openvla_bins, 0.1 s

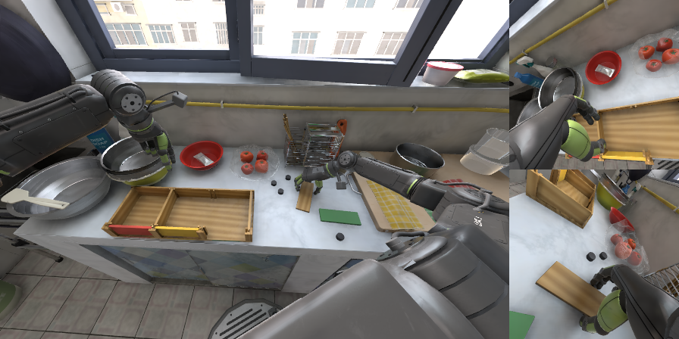R 232 91 753, 0 69 72, -94 -25 24, 60, tips 15 10 125, 24 85 126, 6 84 125, -10 40 66, -21 39 59. L -254 -20 505, 12 87 47, 36 41 -84, 34, tips 15 -22 125, 24 -71 126, 6 -71 125, -10 -40 66, -21 -39 59. Base. Head -25 45. Camera 614, 0 -71 -71

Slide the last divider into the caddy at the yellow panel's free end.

128 129 128 128 128 128 148 128 129 128 128 128 128 128 128 128 128 128 128 128 128 128 128 128 128 128 128 128 92 128 128 128 128 128 128 128 128 128 128 128 128 128 128 128 128 128 128 128 128
